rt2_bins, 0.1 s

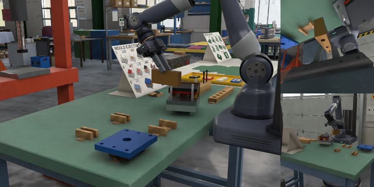R 380 115 1061, -60 8 -80, -13 -99 0, 26. Base. Camera -176 1190 1252, 52 -82 -23, -85 -53 -1

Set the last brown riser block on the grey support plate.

0 122 111 129 128 128 147 255 128 128 128
